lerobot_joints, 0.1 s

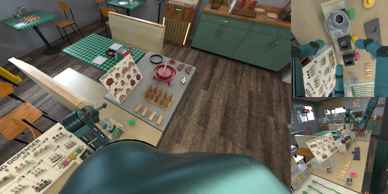R joints -26 14 130 -23 -106 -156, 426 125 312, 3 3 -100, -98 19 -2, 72, tips 0 -44 152, 39 22 152, -38 22 152. Torso joints 839. Base. Head -25 55. Camera 96 -31 924, 52 -24 -82, -42 -91 0
{"j1.pos": -25.9, "j2.pos": 13.8, "j3.pos": 129.7, "j4.pos": -22.8, "j5.pos": -106.2, "j6.pos": -156.4, "grip.pos": 49, "thumb_x.pos": 0.0, "thumb_y.pos": -44.0, "thumb_z.pos": 152.2, "index_x.pos": 38.5, "index_y.pos": 22.3, "index_z.pos": 152.3, "middle_x.pos": -38.1, "middle_y.pos": 22.0, "middle_z.pos": 152.1, "t1.pos": 839.3, "forward.pos": 0.0, "left.pos": 0.0, "turn_left.pos": 0.0, "pan.pos": -25.1, "tilt.pos": 54.9}

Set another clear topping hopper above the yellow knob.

{"j1.pos": -33.8, "j2.pos": 11.8, "j3.pos": 130.8, "j4.pos": -23.7, "j5.pos": -104.5, "j6.pos": -155.4, "grip.pos": 49, "thumb_x.pos": 0.0, "thumb_y.pos": -44.2, "thumb_z.pos": 152.3, "index_x.pos": 38.9, "index_y.pos": 22.4, "index_z.pos": 152.3, "middle_x.pos": -38.2, "middle_y.pos": 22.6, "middle_z.pos": 152.2, "t1.pos": 839.3, "forward.pos": 0.0, "left.pos": 0.0, "turn_left.pos": 0.0, "pan.pos": -25.1, "tilt.pos": 54.9}
